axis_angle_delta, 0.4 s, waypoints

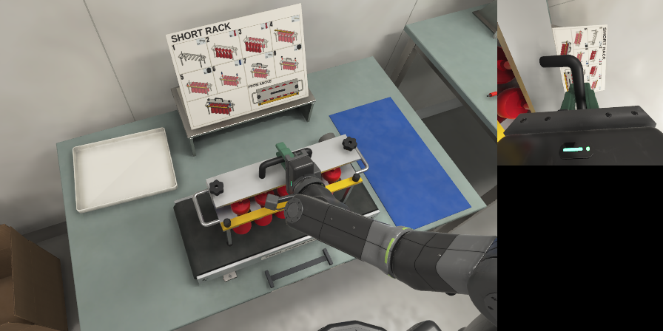R 655 23 355, 94 -16 -31, 30 -5 95, 16. Base. Camera 304 332 1082, 43 -26 -87, -51 -86 1

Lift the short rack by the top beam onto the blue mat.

position: -0.3 -0.1 3.1; rotation: 0.19 0.98 0.07 0.5; gripper: 0.0
base: 0.0 0.0 0.0
